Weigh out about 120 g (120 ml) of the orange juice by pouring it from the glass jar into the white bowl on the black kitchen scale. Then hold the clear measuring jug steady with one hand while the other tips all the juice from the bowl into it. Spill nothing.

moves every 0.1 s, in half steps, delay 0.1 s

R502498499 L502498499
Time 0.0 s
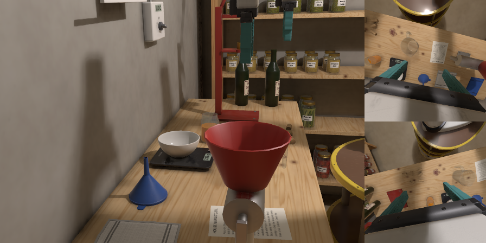C518 R594532580500600500478500403110e675473548 L542534486500600500478500403110e624477453

R498504501500498503500
R492514503499496506500
R482530509499492508500
R465550517498488514500
R455566524499484521500
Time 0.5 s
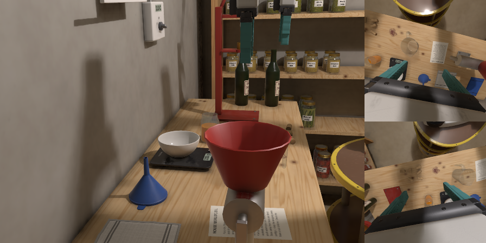C518 R589539583493600499484498401110e674473549 L542534486500600500478500403110e624477453

R451574528497482525500 L503500500
R446576528498480527500
R442576529498480527500
R443576528498480527500
R443578528498480527500
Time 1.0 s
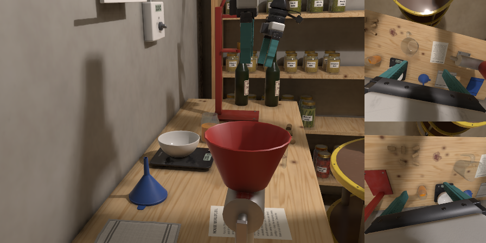C518 R573560591471596492504493400110e667474553 L542534486500600500478500403110e624477453

R445578527496480528500 L503498498
R447578530496480528500
R446576531498480527500
R445576530498480527500
R445576527498482527500
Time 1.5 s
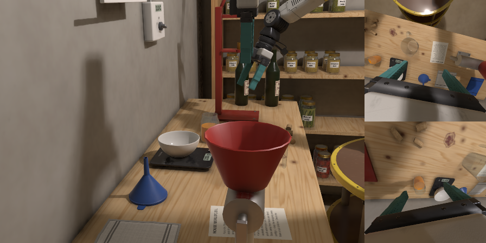C518 R557583599452586481525493403110e651480565 L542534486500600500478500403110e624477453

R447574523498482527500
R447572520498482527500
R446572518497482525500
R445568514499484521500
R449562506499488518500
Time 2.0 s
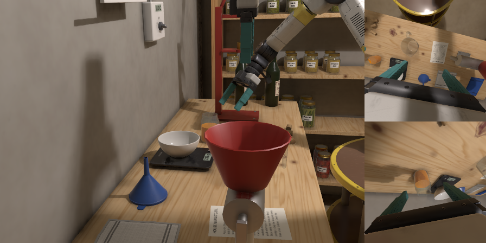C518 R542603605439573470542498409110e638496585 L542534486500600500478500403110e624477453

R460546498500494513500
R475528494499498506500
R486512491500498503500
hold
hold
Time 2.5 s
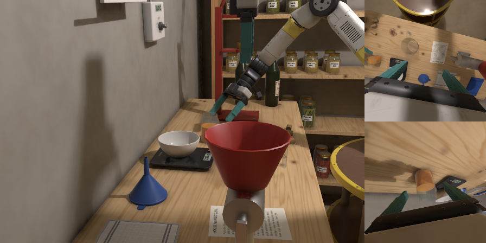C518 R535611604436569467546500411110e633503592 L542534486500600500478500403110e624477453

hold
R502498499
hold
R502496499
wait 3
R499502496
R492510493
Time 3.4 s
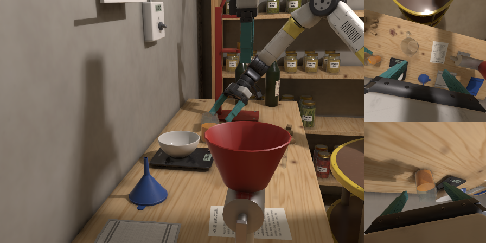C518 R535611604436569467546500411110e633503592 L542534486500600500478500403110e624477453

R483520488
R473528485
R464538479
R460542478
R465540477
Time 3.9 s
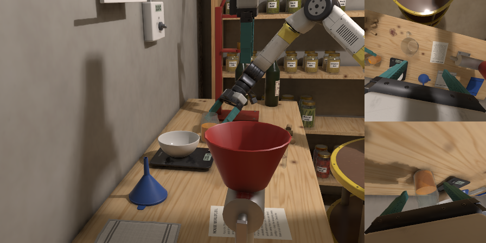C518 R528619600436569467546499411110e626510594 L542534486500600500478500403110e624477453

R470532480
R479522486
R488512491
R496504495
R500500497
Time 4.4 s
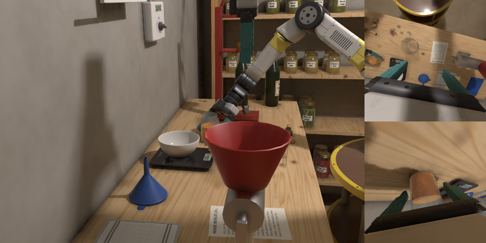C518 R521626596436569467546500411110e622515595 L542534486500600500478500403110e624477453

hold
R503498498500500500460
R502498499500500500460
R502498499500500500460
hold
R502498499500500500460
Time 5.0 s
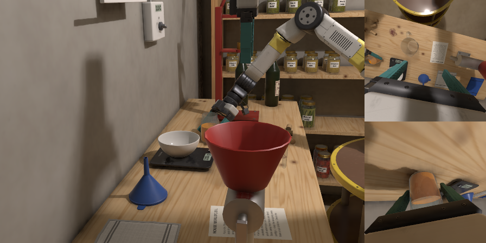C518 R521626596436569467546500411075e621515595 L542534486500600500478500403110e624477453

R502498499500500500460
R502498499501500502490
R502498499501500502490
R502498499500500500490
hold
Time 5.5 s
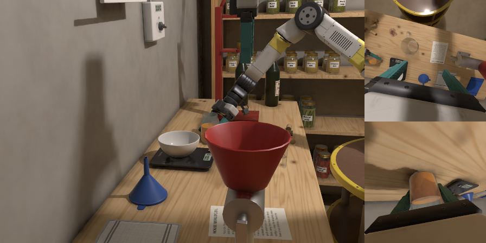C518 R521626596436569466546499411075e621516595 L542534486500600500478500403110e624477453

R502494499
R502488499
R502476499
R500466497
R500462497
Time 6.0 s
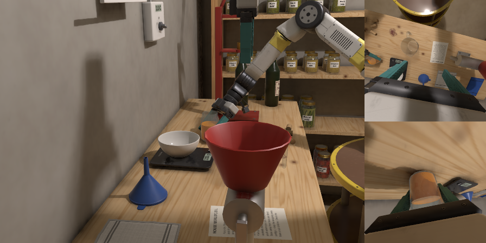C518 R521623597436569467546500411075e622513594 L542534486500600500478500403110e624477453

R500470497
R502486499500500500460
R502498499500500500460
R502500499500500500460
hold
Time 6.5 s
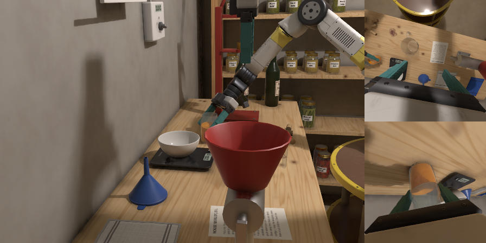C518 R521619596436569467546500411077e623511592 L542534486500600500478500403110e624477453

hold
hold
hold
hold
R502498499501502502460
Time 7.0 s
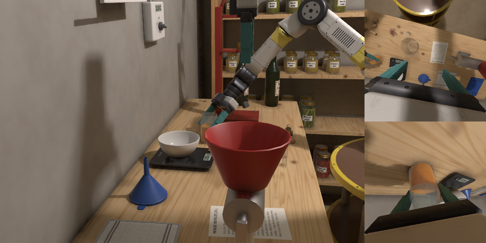C518 R521619596436569467546500411076e623511592 L542534486500600500478500403110e624477453

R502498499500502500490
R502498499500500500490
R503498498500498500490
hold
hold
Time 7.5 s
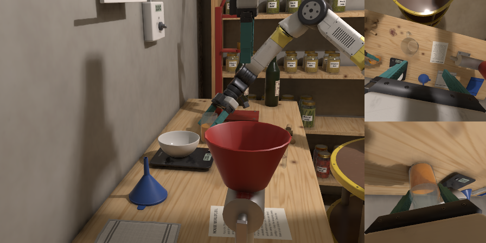C518 R521619596436569467546500411076e623511592 L542534486500600500478500403110e624477453

hold
hold
R502498499500500500534
hold
hold
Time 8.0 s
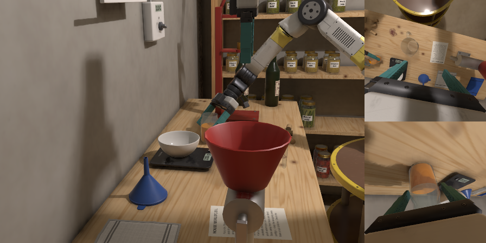C518 R521619597436569467546500411110e623511592 L542534486500600500478500403110e624477453

hold
R502500499
R502506499
R503516498
R502528496
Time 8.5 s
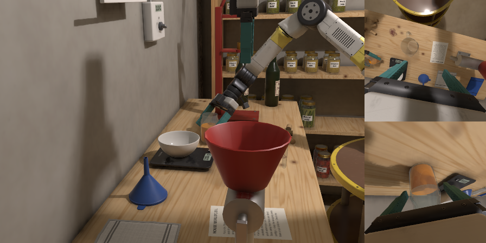C518 R521621596436569467546500411110e623512593 L542534486500600500478500403110e624477453

R500530497
R500522497
R502510499
hold
R502500499
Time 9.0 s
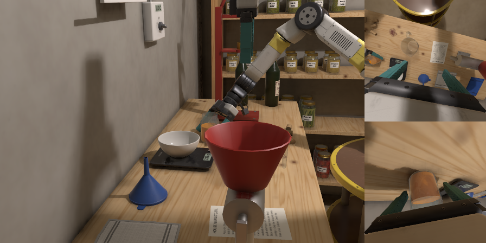C518 R521626596436569467546500411110e622516595 L542534486500600500478500403110e624477453

R502500499500500500460
R502498499500500500460
R502498499500500500460
hold
hold
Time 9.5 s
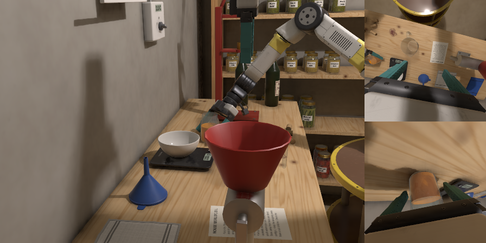C518 R521627596436569467546500411096e621516596 L542534486500600500478500403110e624477453

R503498498500502500460
R503498498500502500460
R503498498500500500490
R503498498500500500490
R502498499500500500490
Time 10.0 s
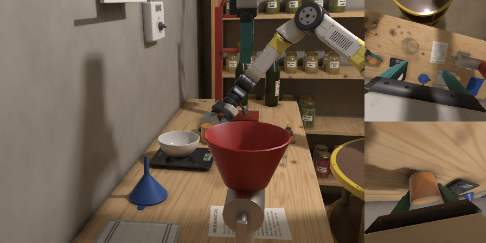C518 R521627596436569467545500411075e622516595 L542534486500600500478500403110e624477453

hold
R502492499
R502484499
R502470499
R502462499
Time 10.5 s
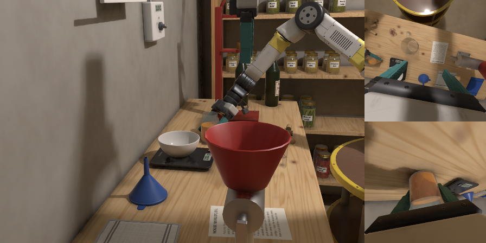C518 R521624596436569467545499411075e622514594 L542534486500600500478500403110e624477453

R502464499
R502476499
R502486499
hold
hold
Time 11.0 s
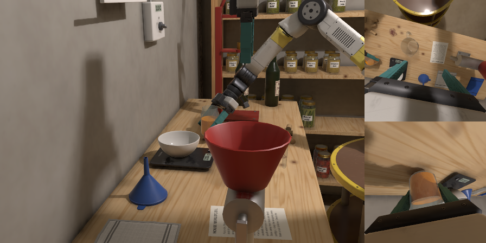C518 R521619597436569467545499411075e623511593 L542534486500600500478500403110e624477453

R503488498
R503476498
R500462497
R498446497503500500500e499474473
R491428492507500502500e504464462
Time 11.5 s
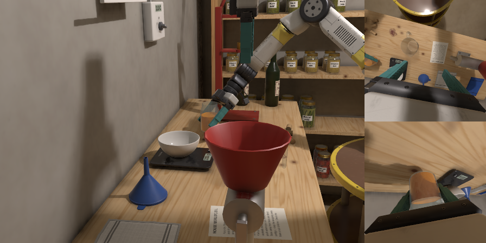C518 R521612596436569467545500411075e625507589 L542534486500600500478500403110e624477453

R483416481511500504500e507458457
R469422466519500505500
R452436451526500508500
R442462441530500510500
R438488439533500510500
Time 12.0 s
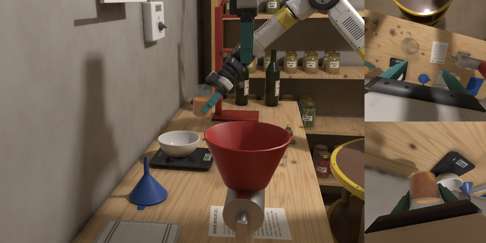C518 R510595586432570481545520413075e625496575 L542534486500600500478500403110e624477453

R437502440534500512500
R437506440534500512500
R444508442533500510500
R449508446530500510500
R458506454524500509500
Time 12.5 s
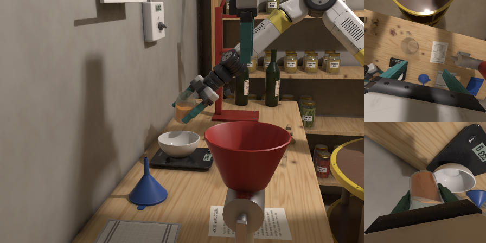C518 R492597570425566503542550424075e615500568 L542534486500600500478500403110e624477453

R467504463519500505500
R477502477514500505500
R486500485508500504500
hold
R500496497
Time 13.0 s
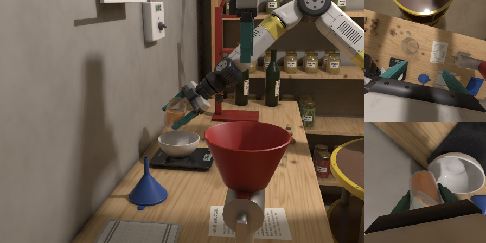C518 R486598564422562510539560430075e609503564 L542534486500600500478500403110e624477453

hold
hold
hold
hold
hold
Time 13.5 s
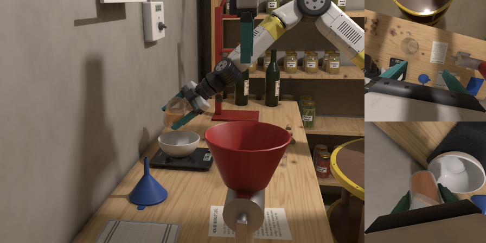C518 R486598564422562510540560430075e609503563 L542534485500600500478500403110e624477453

R506498501
hold
R503496500
R503496500
hold
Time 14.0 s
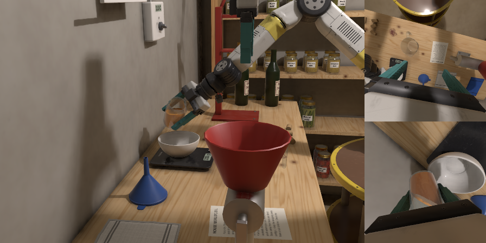C518 R486599564422562510540560430075e609503564 L542534486500600500478500403110e624477453

hold
hold
R504496505510500503500e495508504
R501494512519500505500e492510506
R499496516526500508500
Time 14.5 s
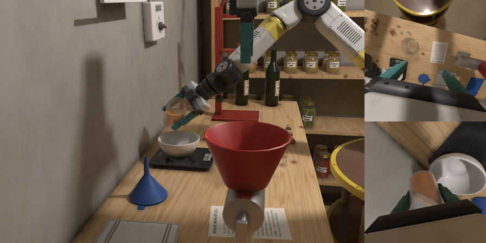C518 R486598566421560514538566435075e609503565 L542534486500600500478500403110e624477453

R498498517530500510500
R496498518533500510500
R495496516533500510500
R497494512533500510500
R500496510530502510500
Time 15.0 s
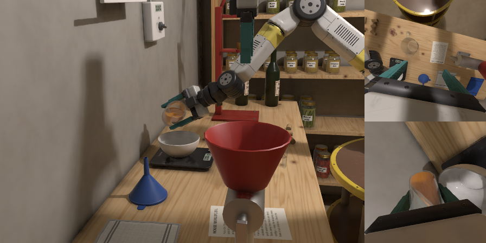C518 R484598571416546530531585459075e605507563 L542534486500600500478500403110e624477453

R501494504522500509500
R502496503514500505500
R504494502507500502500e491510502
R504494499507500502500e494510502
R503494500507500502500
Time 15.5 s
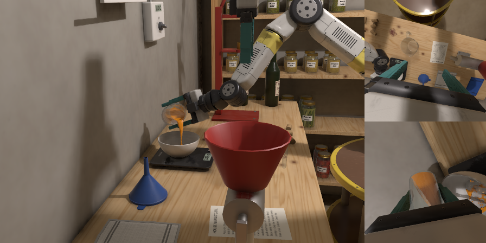C518 R484598572414537536527592471075e602509562 L542534486500600500478500403110e624477453

R502496499507500502500
R502496499507500502500
R502498499507500502500
R503498500507500502500
R504498499507500502500
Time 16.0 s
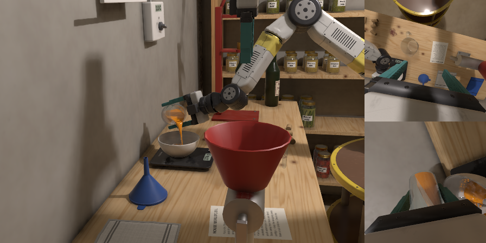C518 R484598572414533538525594477075e601510560 L542534486500600500478500403110e624477453

R504496499507500502500
R502496499508500501500
R500496500510502503500
R503496500508502504500
R504496499507500502500
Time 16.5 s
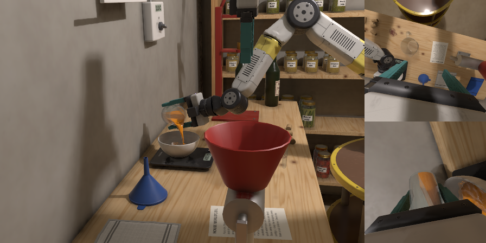C518 R484598572413528542523596484075e599512559 L542534485500600500478500403110e624477453

R504496499507500502500
R502496499504500502500
R502498499497500500500
R501498502486500495500
R501498502477500493500
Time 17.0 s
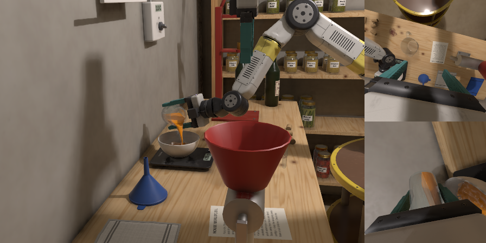C518 R484598572413529541523596482075e599511559 L542534485500600500478500403110e624477453

R503498500473500491500
R505500496471500492500
R505500494471500492500
R504496492471498492500
R506496488470498490500
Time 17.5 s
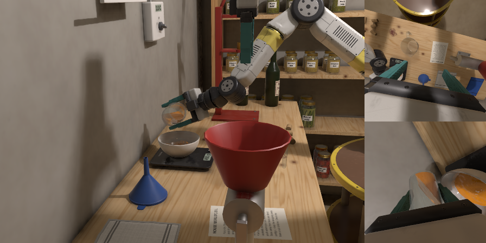C518 R484598571416544532530586459075e604508562 L542534486500600500478500403110e624477453

R508496484470500490500e515492513
R508494481471500492500
R509496483471500492500
R508496481471500492500
R506498485474500492500
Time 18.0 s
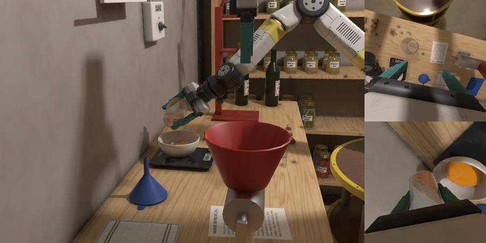C518 R486598566421559516537568437075e609504565 L542534486500600500478500403110e624477453

R504498492484500495500
hold
hold
hold
hold
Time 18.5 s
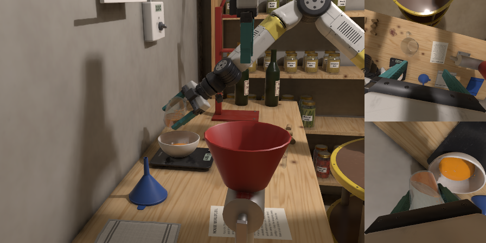C518 R486598565423562510539560430075e610503564 L542534486500600500478500403110e624477453

hold
hold
R511498504497500500500
R521498514493500498500
R535498529484498495500
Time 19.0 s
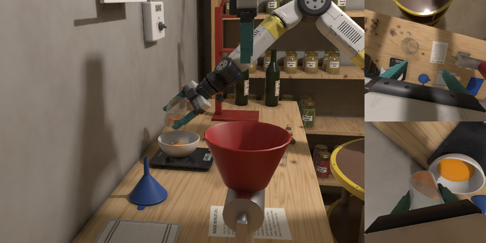C518 R487599566423563509539559429075e610503565 L542534486500600500478500403110e624477453

R547500542477500493500
R558502554471500492500
R564502561467500490500
R569504563466500488500
R567504562466500488500e523500527
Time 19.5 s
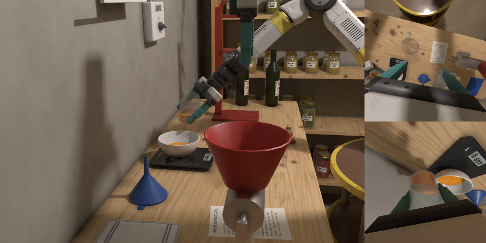C518 R503599581429570490544532416075e622499577 L542534486500600500478500403110e624477453

R569506561464498489500e519506531
R569510558466500491500
R562534551471500492500
R552562541476500491500
R531580521486500495500
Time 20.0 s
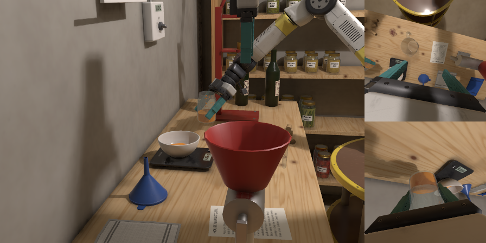C518 R520608596436570469545502411075e626505588 L542534486500600500478500403110e624477453

R514582505494500499500
R506568495
R502546496
R502530496
R502522499502500499535
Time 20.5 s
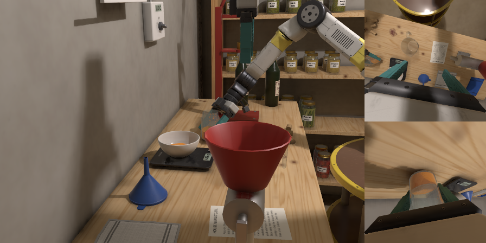C518 R521626596436569467545499411075e623515596 L542534486500600500478500403110e624477453

R502510499
R502502499
hold
hold
hold
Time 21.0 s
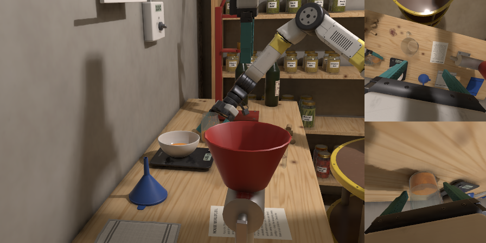C518 R521627596436570467546500411110e623516597 L542534486500600500478500403110e624477453

hold
hold
hold
hold
R502498496
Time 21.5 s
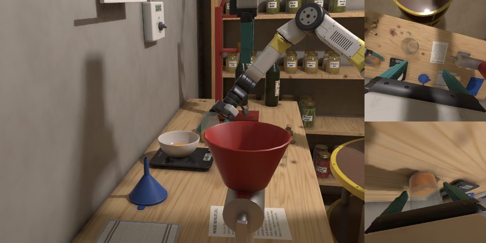C518 R521627596436570467546500411110e623516597 L542534486500600500478500403110e624477453

hold
hold
hold
R508488504
R517476509 L502500499500500500497
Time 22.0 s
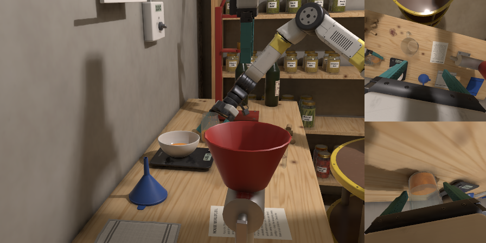C518 R522626597436570467546500411110e623516597 L542534486500600500478500403110e624477453

R534456515 L495508504501500502500
R546438518 L484518512504502502490
R559430515500496500500e541448478 L471536525505504504500
R569430505498492501500e545448476 L458554537506504505490
R573442474498482501500 L450564546509504506500
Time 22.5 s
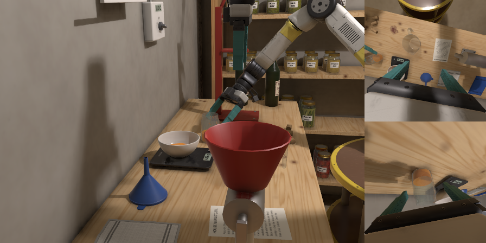C518 R535610600437569466548500412110e635503592 L536542492498600503476503403091e619479455

R574456441498474501500 L445568550512504506490
R573462424497470502500 L439572552512504509500
R574464419496468501500 L437574553512504509491
R575466417497468500500 L437572553512506509500
R574468416497466500495 L438570550512506509491
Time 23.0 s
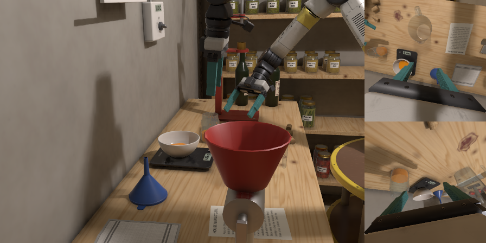C518 R555600582447568449569499428110e646491584 L519562506493599513471511405072e604487461

R572470413496464501500 L440568550512504509500
R568474411496464501487 L440568550512504509491
R559482412497462502500 L440568550512506509500
R550490414497460502487 L440568550510506507492
R541498418496462501500 L442574552510504507500
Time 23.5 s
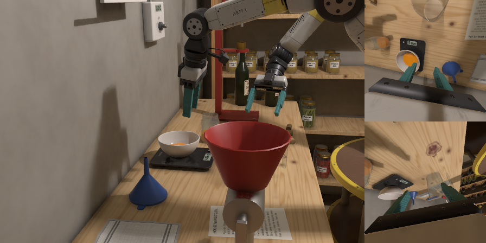C518 R572594558466565432589499455084e650486577 L502582521488596523465518408046e589500468

R532502423496462501484 L446578551510502507496
R522510430496462501500 L455578547508502507500
R515518433496462501482 L468572540506502505500
R509522433497464502500 L481552527
R507524430498464501487 L491530512502500503500
